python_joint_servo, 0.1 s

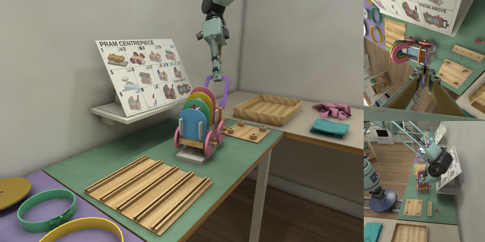R joints 21 52 69 13 86 -38, 827 -219 284, -32 37 -87, 15 -89 -43, 4. Torso joints 192. Base. Camera 302 731 462, 57 -75 -34, -80 -61 0
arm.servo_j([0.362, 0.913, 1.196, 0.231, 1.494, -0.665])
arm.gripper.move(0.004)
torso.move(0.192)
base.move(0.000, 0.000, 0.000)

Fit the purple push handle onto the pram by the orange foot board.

arm.servo_j([0.360, 0.913, 1.207, 0.232, 1.482, -0.665])
arm.gripper.move(0.000)
